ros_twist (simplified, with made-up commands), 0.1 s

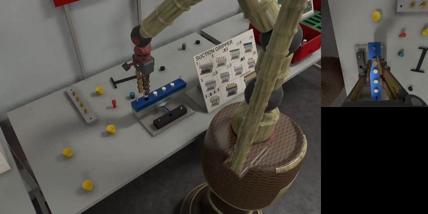R 490 164 188, 0 1 -100, 99 -13 0, 18. Base. Camera -210 732 1018, 50 -47 -72, -69 -72 -1

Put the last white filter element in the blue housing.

twist: {linear: {x: -0.002, y: -0.009, z: -0.027}, angular: {x: 0.00, y: 0.00, z: 0.00}}
gripper: {position: 0.014}
cmd_vel: {linear: {x: 0.000, y: 0.000}, angular: {z: 0.00}}
